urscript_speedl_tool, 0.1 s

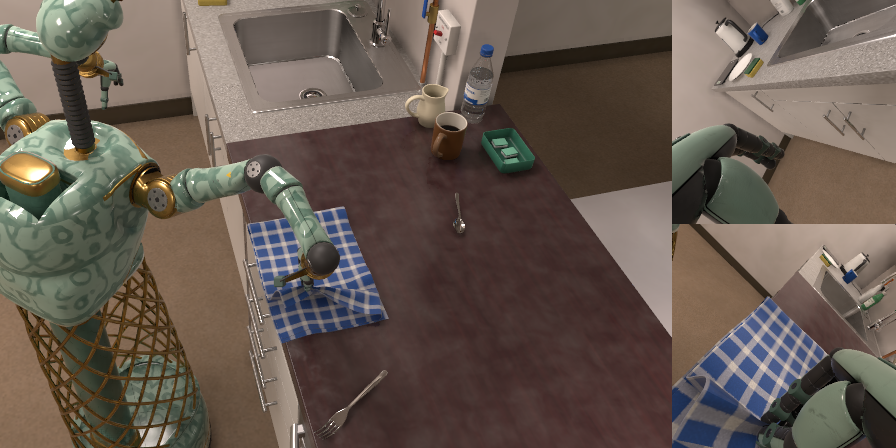R 1 1105 907, 0 100 0, -16 0 99, 0, tips 13 26 103, 17 36 103, 4 34 103. L -490 1067 1446, 0 100 0, -15 0 -99, 81, tips 13 10 103, 18 -89 104, 3 -89 105. Camera 1173, 4 72 69, 100 -5 0

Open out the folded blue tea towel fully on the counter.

speedl(in_tool([-0.005, -0.017, 0.104, 0.00, 0.01, 0.04]), a=5) # right
rq_move(255) # right
set_thumb([0.000, 0.000, 0.000]) # right
set_index([0.000, 0.000, 0.000]) # right
set_middle([0.000, 0.000, 0.000]) # right
speedl(in_tool([0.005, 0.004, -0.002, 0.00, 0.00, 0.00]), a=5) # left
rq_move(0) # left
set_thumb([0.000, 0.000, 0.000]) # left
set_index([0.000, 0.000, 0.000]) # left
set_middle([0.000, 0.000, 0.000]) # left
